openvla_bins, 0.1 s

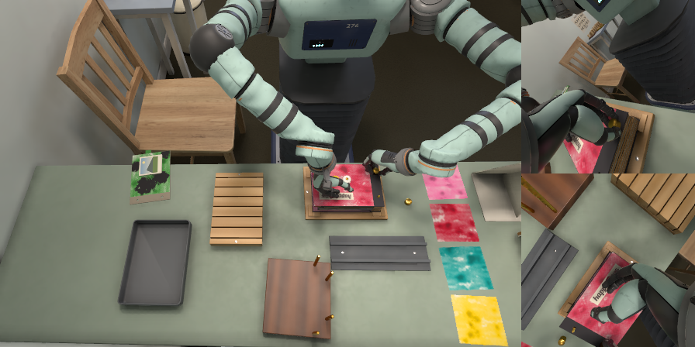R 211 46 850, 83 41 38, -51 26 82, 36, tips 13 15 105, 20 63 105, 5 64 106. L 313 -8 892, 5 45 89, 84 46 -28, 9, tips 13 -26 104, 21 -48 106, 5 -48 105. Base. Camera 883, -5 -45 -89

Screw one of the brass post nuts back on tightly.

128 128 128 128 128 128 133 128 128 128 128 128 128 128 128 128 128 128 128 128 132 136 0 128 131 129 129 124 130 128 125 129 128 128 128
